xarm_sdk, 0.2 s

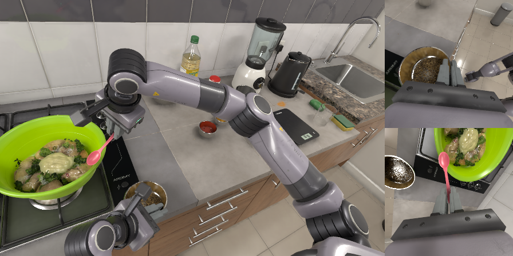R 592 -280 228, 28 -15 -95, 94 -18 31, 11. L 426 -193 87, -32 -71 -63, -87 48 -9, 8. Camera 357 43 624, 11 -73 -68, -94 -30 17
right.set_servo_cartesian([592.0, -279.9, 227.9, 162.1, 5.2, 77.6])
right.set_gripper_position(101)
left.set_servo_cartesian([426.4, -192.8, 87.3, -172.3, -50.5, -124.6])
left.set_gripper_position(70)

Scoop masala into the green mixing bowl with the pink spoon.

right.set_servo_cartesian([550.9, -281.7, 216.1, 168.8, 0.4, 72.2])
right.set_gripper_position(0)
left.set_servo_cartesian([426.7, -192.8, 87.4, -172.1, -50.4, -124.7])
left.set_gripper_position(0)
